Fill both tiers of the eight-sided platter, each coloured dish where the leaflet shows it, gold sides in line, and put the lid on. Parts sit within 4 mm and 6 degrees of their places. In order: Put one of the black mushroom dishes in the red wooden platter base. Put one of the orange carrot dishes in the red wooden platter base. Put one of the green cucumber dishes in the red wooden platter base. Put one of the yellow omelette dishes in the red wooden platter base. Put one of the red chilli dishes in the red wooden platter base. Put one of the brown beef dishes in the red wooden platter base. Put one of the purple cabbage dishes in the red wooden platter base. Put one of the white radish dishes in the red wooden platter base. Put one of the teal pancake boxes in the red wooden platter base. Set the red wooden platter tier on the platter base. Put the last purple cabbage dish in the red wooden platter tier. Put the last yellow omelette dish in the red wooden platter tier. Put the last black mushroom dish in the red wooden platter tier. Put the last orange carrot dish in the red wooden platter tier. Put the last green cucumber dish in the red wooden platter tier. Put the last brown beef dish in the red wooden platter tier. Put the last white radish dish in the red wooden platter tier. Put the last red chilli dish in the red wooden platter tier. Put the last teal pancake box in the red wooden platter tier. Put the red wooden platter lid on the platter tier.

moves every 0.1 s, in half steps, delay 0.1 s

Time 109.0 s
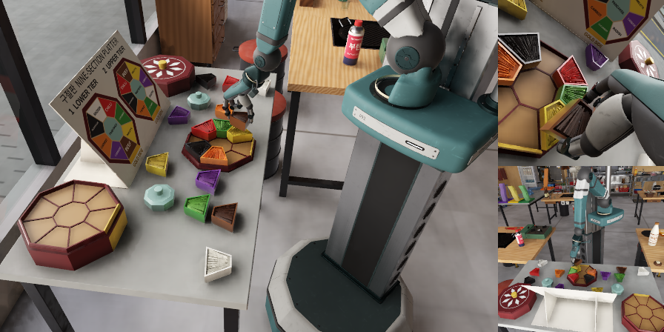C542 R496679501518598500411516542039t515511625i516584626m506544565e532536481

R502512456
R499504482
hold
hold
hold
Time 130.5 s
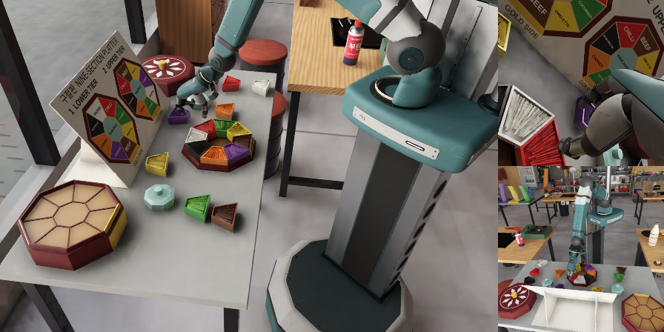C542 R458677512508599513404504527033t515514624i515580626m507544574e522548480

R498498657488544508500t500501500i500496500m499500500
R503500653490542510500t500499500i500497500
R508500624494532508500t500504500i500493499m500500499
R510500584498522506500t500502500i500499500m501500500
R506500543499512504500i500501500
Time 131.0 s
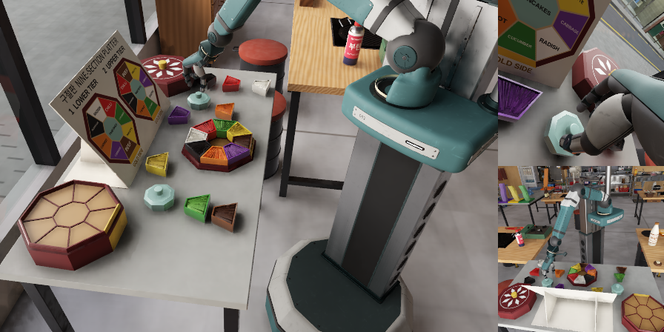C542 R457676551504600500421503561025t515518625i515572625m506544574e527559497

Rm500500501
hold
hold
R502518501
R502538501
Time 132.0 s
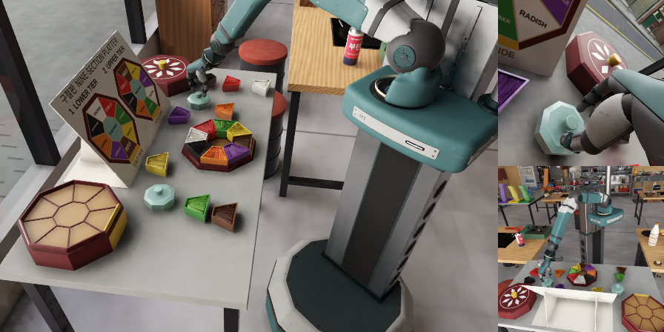C542 R458686555502600500423502564025t515519625i515574626m506544574e526568500

R500504500
R500500500
Rt500506500i500494500
hold
Ri500493500
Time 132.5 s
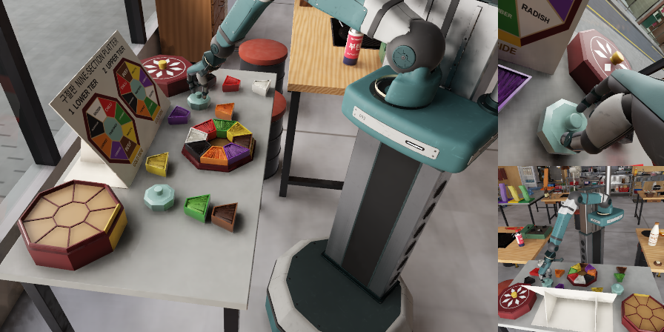C542 R458688554502600500423502564019t515523625i515570626m506544574e525569500

Rt500505500i500493500
Rt500504500i500493500
Rt499504500i500493500
Rt500505500i501493500
Rt500505500i500499499
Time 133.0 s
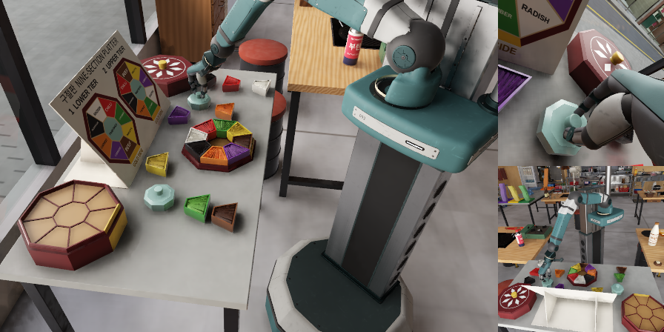C542 R458688554502600500423502564010t515528625i515562626m506544574e525569500

Rt500503499i501494498
Rt500507498i501490497m500500497
Rt501510497i502487496
Rm500500497
Rt501512497i502488497m500500497
Rm500500497
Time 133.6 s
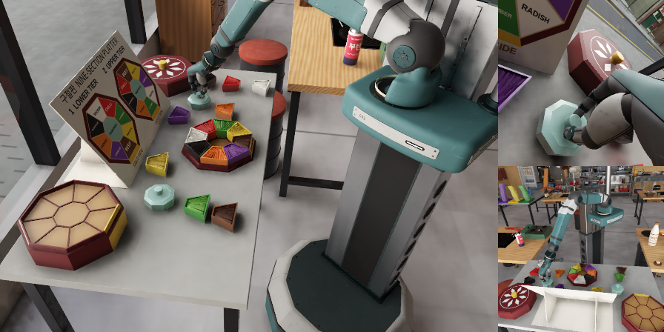C542 R458688554502600500423502564008t515529625i516560626m506544572e525569500

Rm500500497
hold
Ri502488496m500500497
R500500500499504502500
R502502501495510503500
R502502501492514507500m500500497
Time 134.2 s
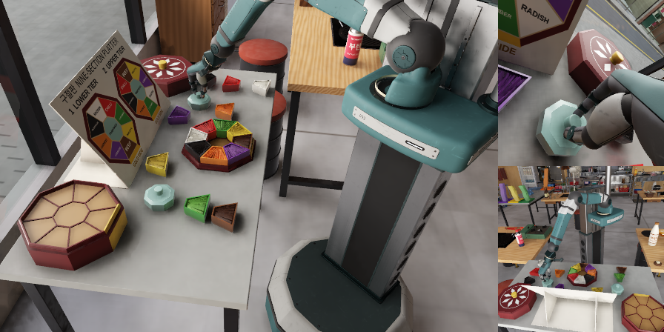C542 R458688555502600500424501565008t515529625i516560626m507544567e526569500

R502502501491516508500
R502492501492514507500
R501476498t503512497i501489496m500501498
R502456481500500500500
R507438449502494501500
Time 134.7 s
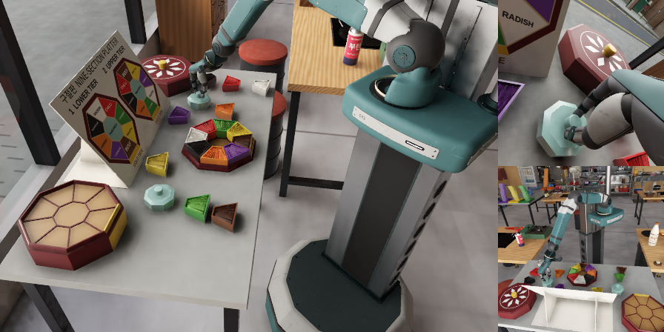C542 R458685554496600494432502573009t515529625i516560626m507545563e527564499

R517436408500488500500
R529442370501484498500
R541462346500480497500
R549482339500480497500
R555500344498480499500
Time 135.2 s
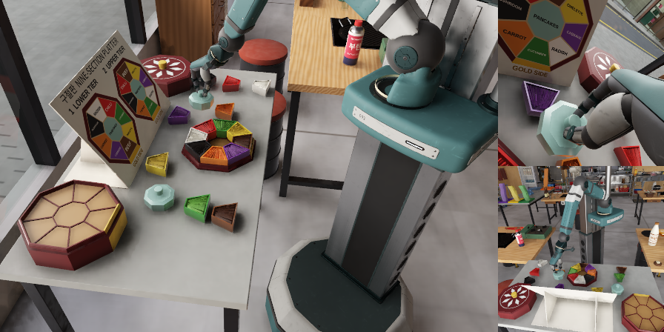C542 R466672525497600495423501564009t516529625i516560626m507545563e529542485

R562510352498480499500
R557516377498482499500
R544516410498486499500
R526512444498492499500
R510506475498496499500
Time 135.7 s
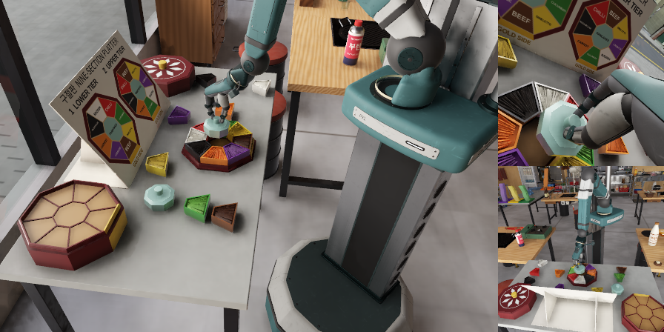C542 R479674496498600495415501552009t516529625i516560626m507545563e528537476

R502502491
hold
hold
hold
R498502503
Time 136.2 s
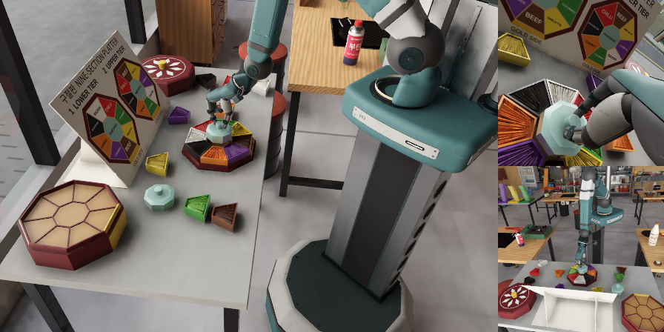C542 R480675493499600494414502551009t516529625i516560626m507545563e528537475

R498506506501498498500
R498510506
R500512503
R502520501
R500526500
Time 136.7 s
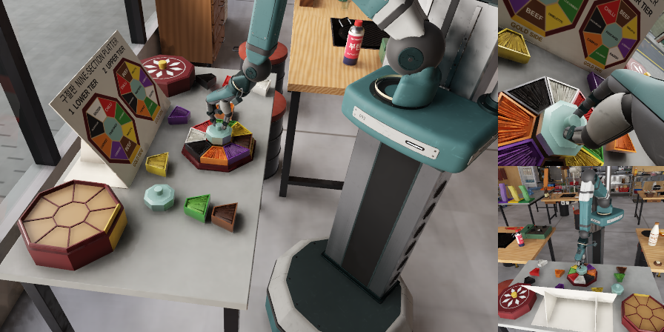C542 R480678494499600495414502550009t516529625i516560626m507545563e527539476

R500530500
R500530500
R500526500
R500520500t500509498i501492498
R501512498t500503499i500497499
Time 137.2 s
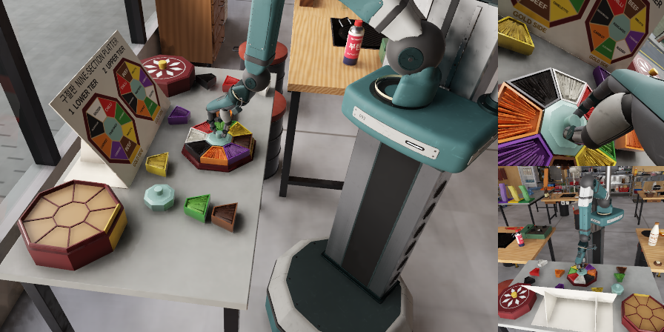C542 R480685494499600495414502550009t516529625i516560626m507545563e523545478

Rt500499500i500501500
R502504501t500497500i500503500
R502504501500500500500t500495500i500505500
Rt500494500i500509500m500499505
Rt499498500i499506500m500499504
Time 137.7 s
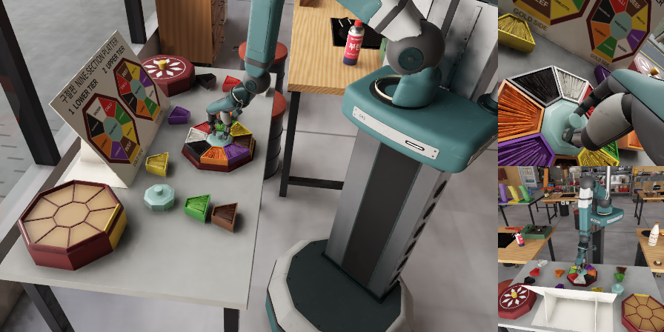C542 R480686494499600495414502550017t516523625i516565626m507545563e522547478

Rt500502500m500499508
Rm500500505
Rt500502500
Rm500500502
Rm499500502
hold
R500496500i500499500m500500502
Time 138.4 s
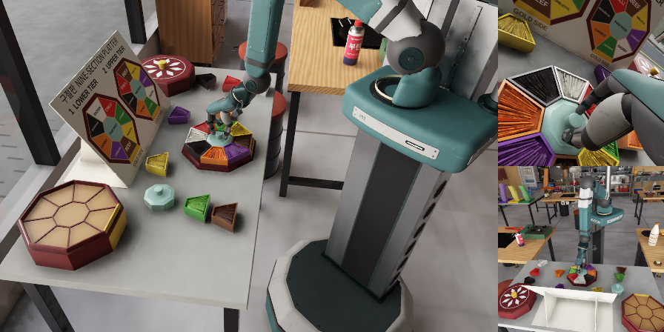C542 R480686494499600495414502550017t516525625i515569626m506544572e522547478

R498482499m500500502
R497466498497502500500m500500502
R485450493492510501500
R468444485480520502500
R441454471464538500500
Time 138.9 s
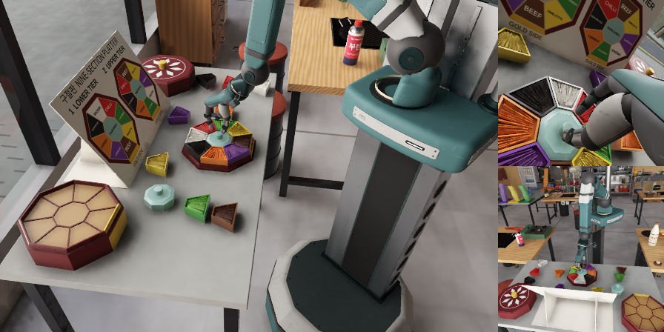C542 R478678493498600490416504554016t516525625i515568626m506543574e525541476

R418468455453554498500
R402484440445568495500
R396496425445576492500
R399502412449580487500
R402502401454580484500
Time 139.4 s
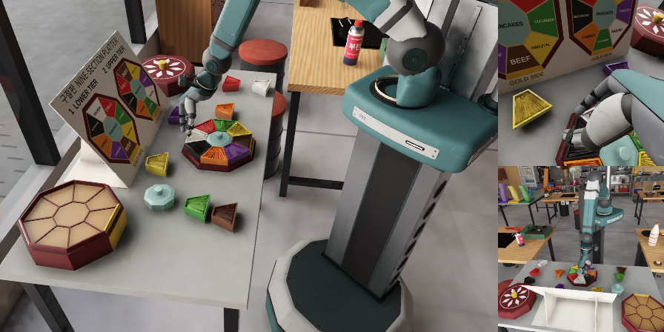C542 R454672477485587452457538582016t515525625i515568626m506543574e522540467

R407502392461580482500
R410504382468582479500
R416502374473582476500
R422500366482580475500
R434498371487574477500
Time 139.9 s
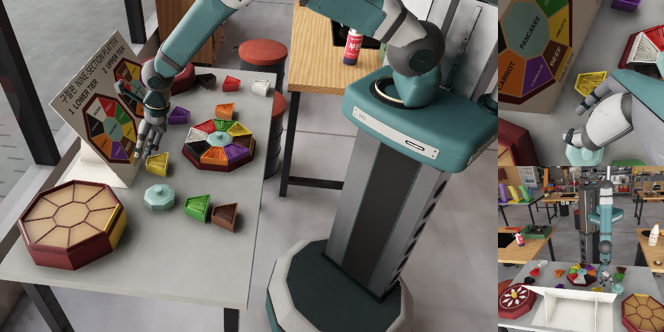C542 R430673446461575447528564571016t515525625i515568626m506543574e511553451

R447498384493564479500
R464498417498546486500
R479500450499528492500
R489498478500512497500
hold
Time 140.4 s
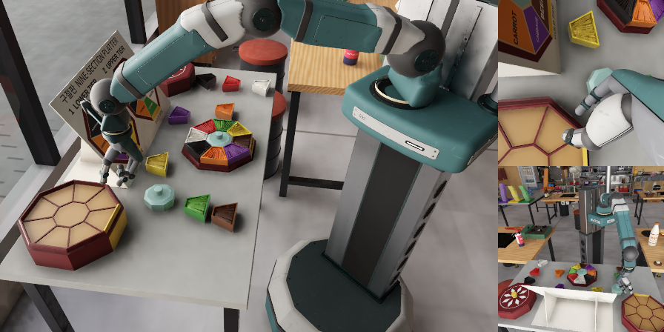C542 R419673424453580463563560549016t515525625i515568626m506543574e505570436

R498498499500500500500
R500500500
hold
hold
Rt499497500i500506500m500500504
Rt499485502i501517502m499502520
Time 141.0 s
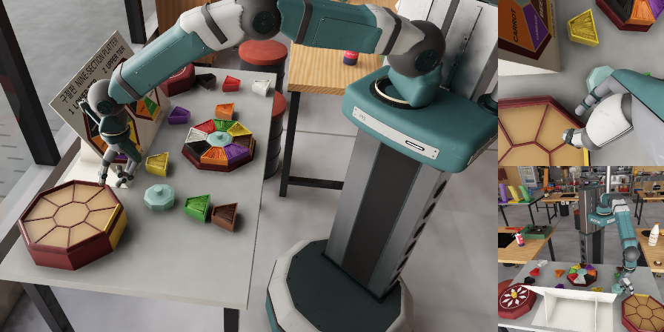C542 R419673424453580464564560549016t515525625i515568626m506543574e505571435

Rt500472500i501529500m498522542
Rt500468498i505529498m497555545
Rt501476497i504519497m499553530
Rt500487497i505510498m500537509
Rm501519500
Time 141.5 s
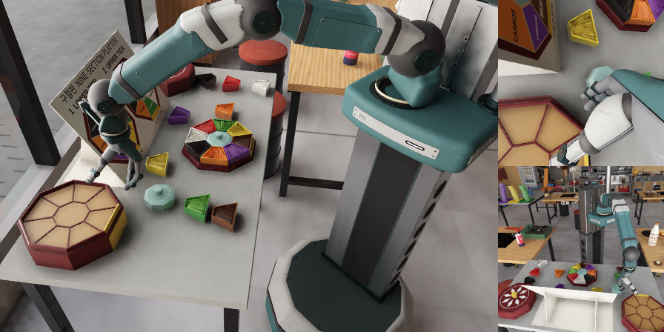C542 R419673424452580464564560549096t515489623i520604625m504596626e505571436

hold
hold
R500508500t500512502i500493501m500492500
R500516500t500517502i500488501m500489500
R499526502t500515501m500489500
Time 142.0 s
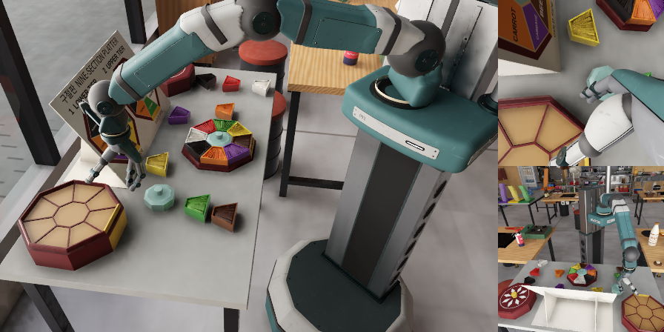C542 R419674424453580464564560549092t515493624i521599626m504601626e505571436

R499532502t500511500i500494499m500489500
R499534502t500510500i500494499m500488500
R500534500t500513500i500491500m500488500
R500530500t500511500i500490500m500488500
R500524500t500509500i500490500m500488500
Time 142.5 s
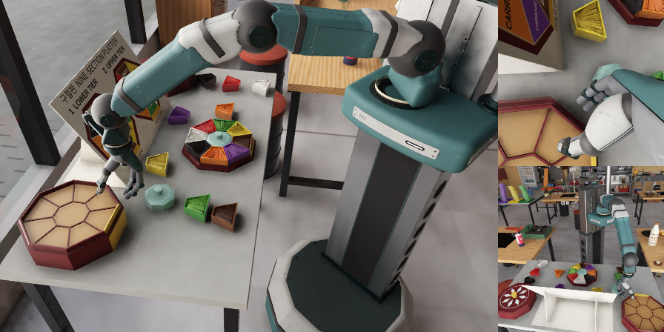C542 R419682424453580463564560549056t515514625i521585626m504583626e504578436

R500516500t500508500i500490500m500489500
R500510500t500502500i500489500m500494500
R500504500t500503500i500493500m500496500
Rt500502499i500497499
Rt500507499i500497499m500497499
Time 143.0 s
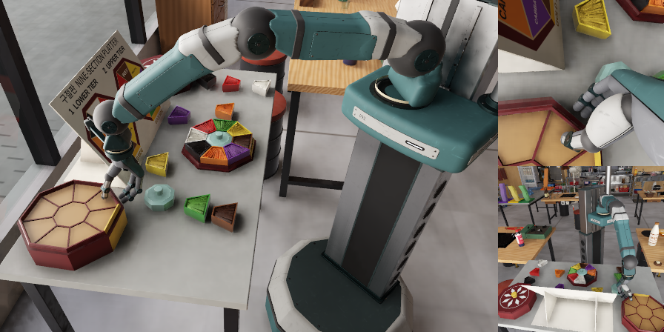C542 R419685424453580464564560549034t515522625i521571626m505570626e503581435

Rt500501500i500499500m499500500
Rt500503500i500496500m500495500
Rt500503500i500496500
Rt500504500i500495500m500495500
Rt500504500i500496500m500495500
Rt500504500i500495500m500495500
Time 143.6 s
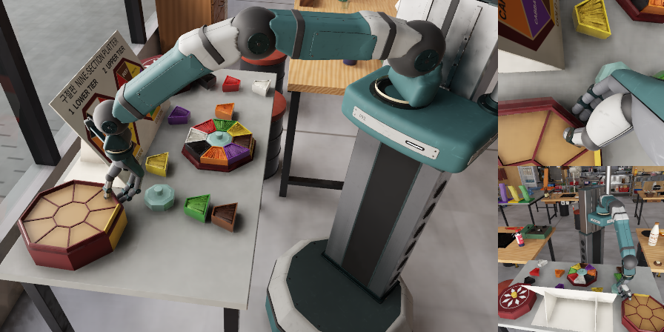C542 R419685424453580464564560549022t515528624i521565625m504564625e503581435

Rt500499500i500495500m500495500
Ri500495500m500494500
Ri500495500m500499499
Ri500495500
Rt500502500i500499500m500498499
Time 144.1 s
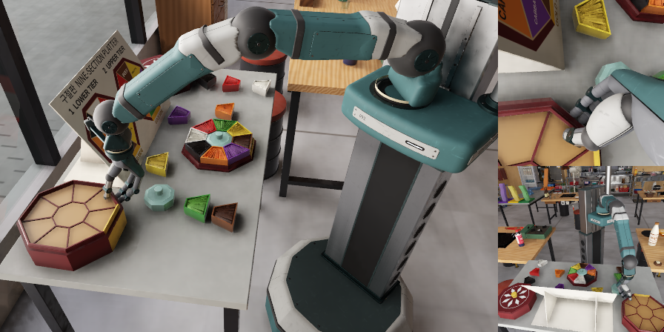C542 R419685424453580464564560549017t515527625i521558626m504559625e503581435

Rt501512498i500494498m500495499
Rt502521494i499489495m500492498
Rt502526491i499484493m500490496
Ri499486494
Rt502526491m501489495
R500498500
hold
R500494500
R500492500
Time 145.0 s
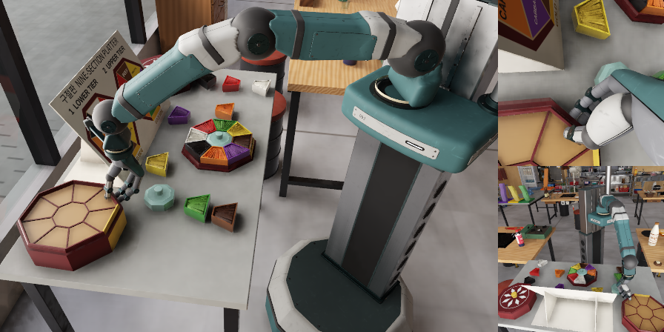C542 R419685424453581464564559549013t515529625i522556625m505559626e503581435

R498488499
R498484499
R499478502
R500472503499500504500
R499468502
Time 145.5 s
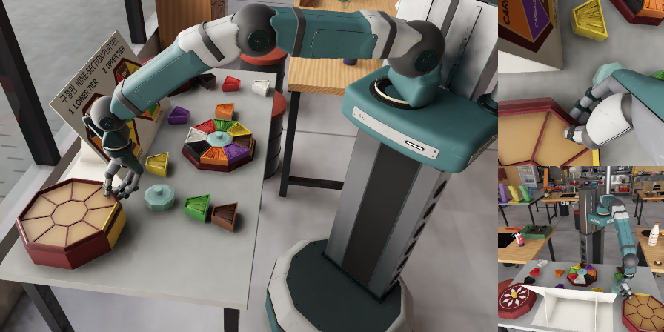C542 R419682424453581464564559549014t515529625i522556625m505559626e504579435

R500468500
R500474500
R500482500
R500490500
hold
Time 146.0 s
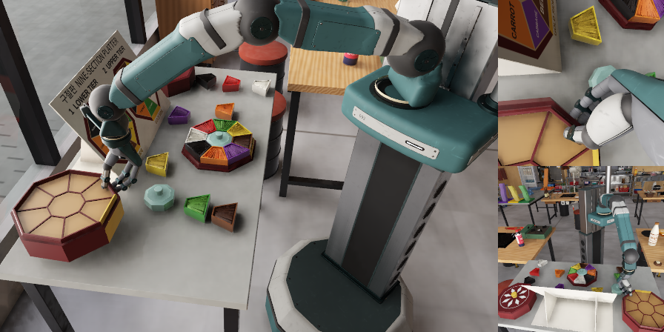C542 R419676424453580464564560549014t515529625i522556625m505559626e505573436

R500496500498500503500
hold
hold
R504492501
R512482502
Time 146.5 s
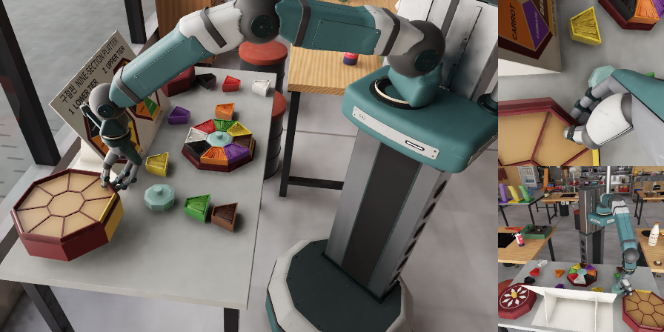C542 R419675424452580464564560549014t515529625i522556625m505559626e505572436

R525468504t503526491m500488495
R538454507
R551446510499502502500
R564444513
R573444515
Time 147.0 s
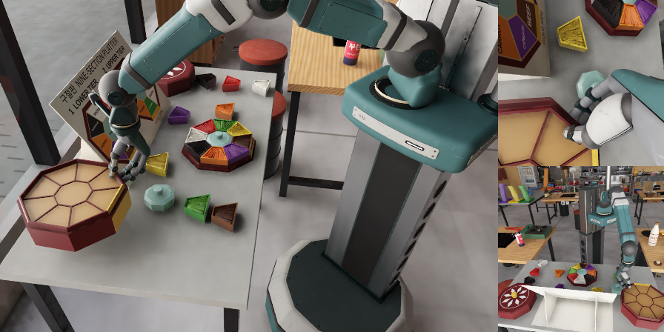C542 R426667426452580464564560548013t516529625i522556625m505558626e509559436

R579442517
R582442522499500502500
R580446531
R576454545
R574466561
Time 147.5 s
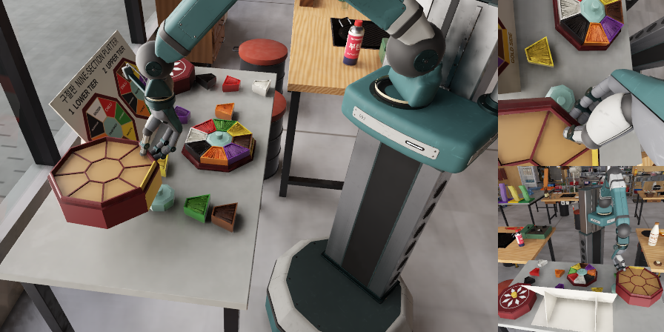C542 R446652431451580464564561548013t516529625i522556625m505558626e523535439

R571480577t502526490i499488495m500488494
R573490589
R575496595
R576498597497502500500
R579498594
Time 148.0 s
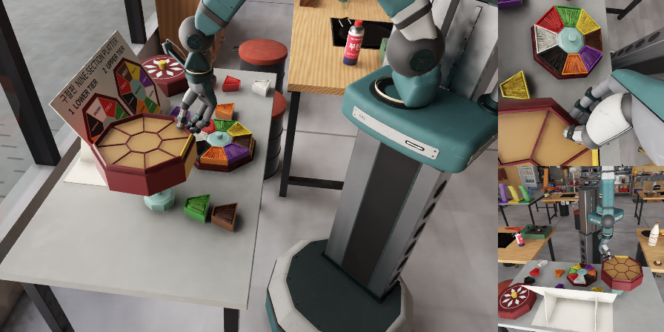C542 R466648451452580464564560548013t516529625i522556625m504558626e535523449

R583498589
R580500582
R576500578
R565502575
R557504573
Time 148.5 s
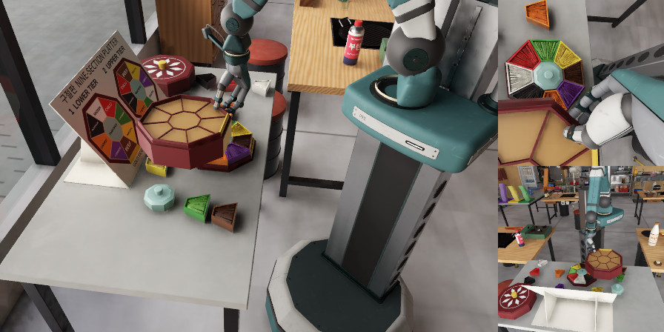C542 R486648474452580464564560547013t516529625i522556625m504558625e546518459

R542514572497500500500
R531526573497498500500
R521536576
R519540576498496503500
R518540573
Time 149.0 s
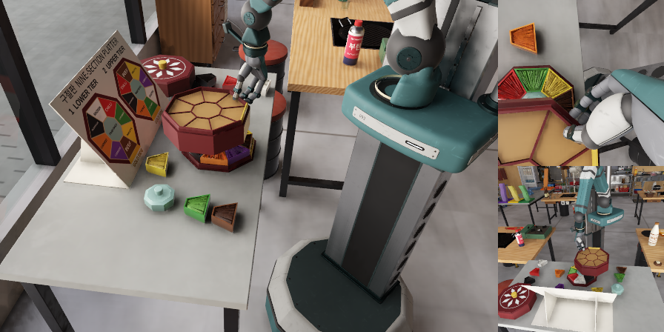C542 R497653493453580463565560548013t516529625i522556625m504558625e547520470

R519540566498496503500
R518540555
R514538544498498503500
R509530530
R505518517499498504500
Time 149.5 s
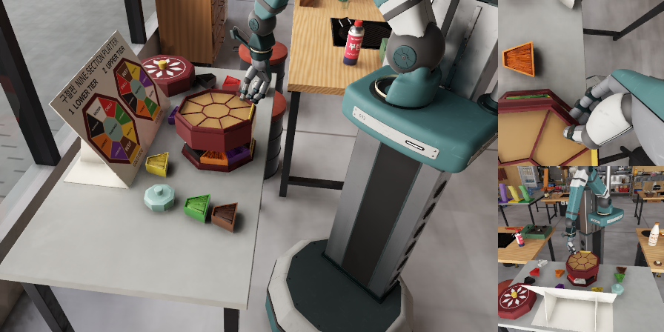C542 R501664509454580461563560549013t516529625i522556625m504558625e543528483

R503508505
hold
R502498501
hold
hold
